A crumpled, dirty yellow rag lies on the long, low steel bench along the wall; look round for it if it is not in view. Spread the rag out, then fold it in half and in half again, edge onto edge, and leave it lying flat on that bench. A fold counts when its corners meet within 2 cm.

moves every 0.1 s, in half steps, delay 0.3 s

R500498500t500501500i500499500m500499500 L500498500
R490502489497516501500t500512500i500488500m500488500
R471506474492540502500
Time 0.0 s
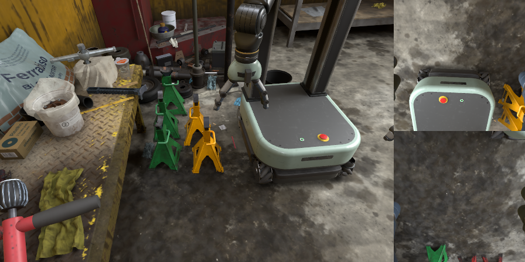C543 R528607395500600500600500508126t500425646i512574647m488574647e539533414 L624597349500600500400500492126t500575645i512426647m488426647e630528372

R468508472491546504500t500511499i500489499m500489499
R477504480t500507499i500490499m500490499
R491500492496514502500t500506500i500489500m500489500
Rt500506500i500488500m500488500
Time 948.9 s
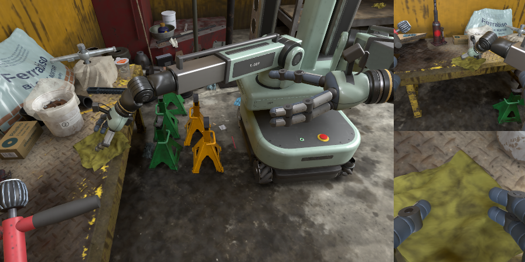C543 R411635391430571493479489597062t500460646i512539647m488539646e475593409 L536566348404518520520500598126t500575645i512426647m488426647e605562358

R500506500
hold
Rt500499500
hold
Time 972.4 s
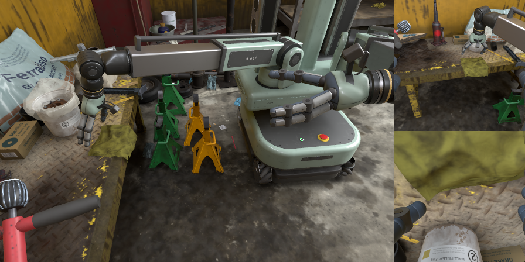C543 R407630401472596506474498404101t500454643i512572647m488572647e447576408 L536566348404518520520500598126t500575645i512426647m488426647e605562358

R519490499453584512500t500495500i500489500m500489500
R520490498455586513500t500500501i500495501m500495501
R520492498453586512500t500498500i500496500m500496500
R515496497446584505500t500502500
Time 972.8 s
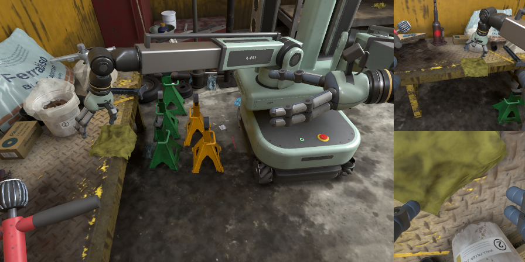C543 R410629400465594497436474428090t500449646i512555646m488556647e453576413 L536566348404518520520500598126t500575645i512426647m488426647e605562358

R511502497434580498500t500503500
R508506498427578494500t500504500i500497500m500497500
R508508498423576492500t500514500i500489500m500490500
R508508498423576492500t500503500i500497500m500497500
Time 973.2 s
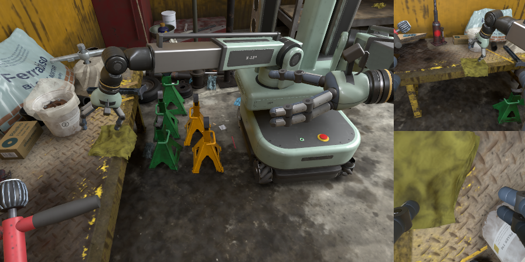C543 R413628400457590491414456476085t500447646i512549646m488549647e461578416 L536566348404518520520500598126t500575645i512426647m488426647e605562358

R508510498422576494500t500499499i500503500m500502500
R508510498422576494500
R508512498425572493500
R505520499447552495500
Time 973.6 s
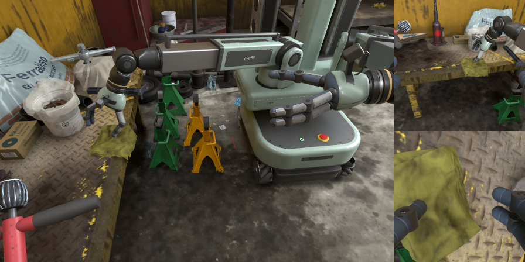C543 R414629399452584474414461534069t500456646i512542646m488543647e466582425 L536566348404518520520500598126t500575645i512426647m488426647e605562358

R504530498471528497500t500499500
R503524499
R503514499
hold
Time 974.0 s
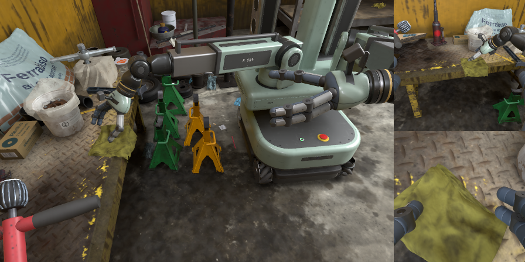C543 R414632398442572463437488576079t500451645i512548646m488548647e473590430 L536566348404518520520500598126t500575645i512426647m488426647e605562358

hold
hold
R500506500
R500516500
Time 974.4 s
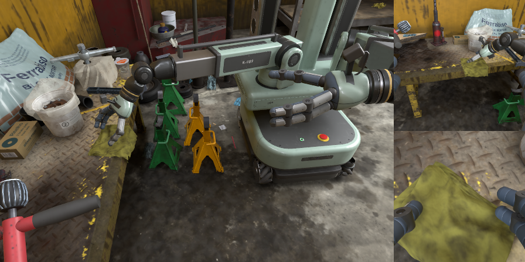C543 R415635398440571463440492580080t500451645i512548646m488548647e474594430 L536566348404518520520500598126t500575645i512426647m488426647e605562358

R500520500
R502516501
R502510501
hold
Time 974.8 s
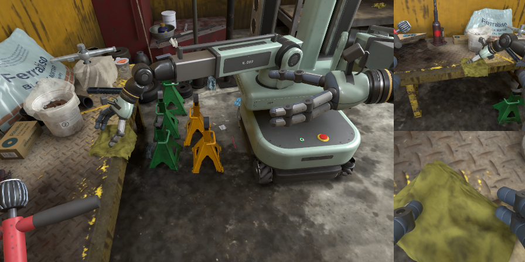C543 R414637398440571463440491580080t500451645i512548646m488548647e474595430 L536566348404518520520500598126t500575645i512426647m488426647e605562358

hold
R494502499500496500500
R485502498500492500500
R478500499500490500500
R476500498500488500500
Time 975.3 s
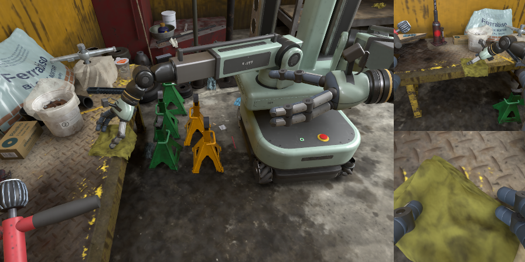C543 R414639398440571462440492580080t500451645i512548646m488548647e474597431 L536566348404518520520500598126t500575645i512426647m488426647e605562358

R476500498500488500500t500501501
R478500499500488500500
R484502500
R491502499
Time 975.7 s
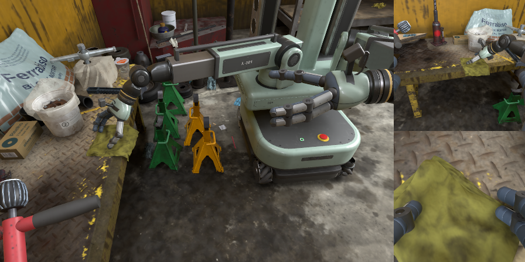C543 R412639398442571459436492577081t500450645i512548646m488548647e470597432 L536566348404518520520500598126t500575645i512426647m488426647e605562358

Rt500502500
hold
hold
Rt500502500
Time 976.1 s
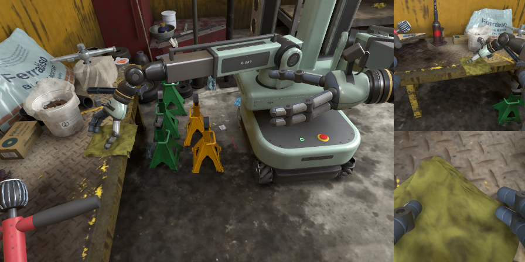C543 R409639397444571456432492573081t500450646i512548646m488548647e466597433 L536566348404518520520500598126t500575645i512426647m488426647e605562358

Rt500498500i500504500m500504500
Rt500497500m500505500
R501500498m500506500
R500500500502502501500t500497500
R502500501502504501500t500496500m500501500
R502500501500504500500m500499500
R502500501500504500500
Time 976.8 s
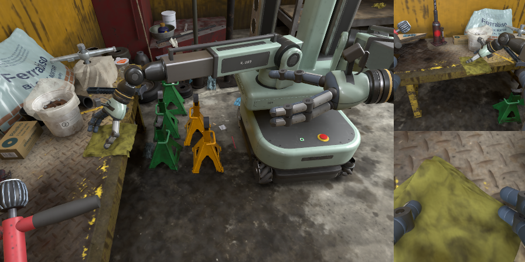C543 R409639398444571456432492573085t500449646i512551646m488552647e466597433 L536566348404518520520500598126t500575645i512426647m488426647e605562358

Rt500497500
hold
hold
R501492498t500502500i500496500m500497500
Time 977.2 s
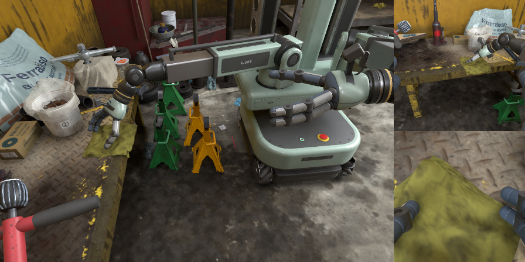C543 R409639398444571457434493575088t500447646i512552646m488553647e467597433 L536566348404518520520500598126t500575645i512426647m488426647e605562358

R503480499t500512500i500488500m500488500
R505462499i500488500
R509450501505498503500t500510500i500488500m500488500
R521452500527480513500t500505500i500495500m500495500
R532458500552460526500t500504500i500495500m500495500
